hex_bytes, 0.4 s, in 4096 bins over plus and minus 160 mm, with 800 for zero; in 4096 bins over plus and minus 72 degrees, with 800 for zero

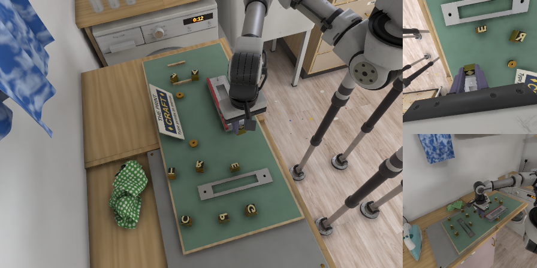R 59 649 427, 0 100 -1, -95 0 -32, 22. Base. Camera 1624, -7 84 53, 100 8 0

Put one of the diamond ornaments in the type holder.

44E7947DF8067FC849D51800800800
